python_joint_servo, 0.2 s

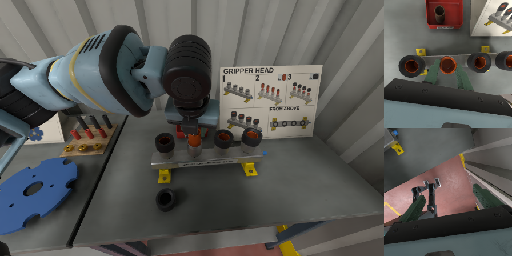R joints 36 116 25 115 -51 105 -145, 331 -397 310, 0 0 -100, 0 -100 0, 110. L joints 130 21 -83 109 81 -96 85, 491 37 176, 37 -2 -93, -5 -100 0, 37. Torso joints 380. Base. Head 7 41. Camera 207 10 440, 74 9 -66, 12 -99 0
right.servo_j([0.625, 2.032, 0.438, 2.009, -0.893, 1.826, -2.537])
right.gripper.move(0.110)
left.servo_j([2.263, 0.369, -1.442, 1.910, 1.421, -1.668, 1.475])
left.gripper.move(0.037)
torso.move(0.380)
base.move(0.000, 0.000, 0.000)
head.move(0.120, 0.722)

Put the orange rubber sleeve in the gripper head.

left.servo_j([2.254, 0.370, -1.448, 1.916, 1.410, -1.663, 1.479])
left.gripper.move(0.027)
head.move(0.118, 0.724)
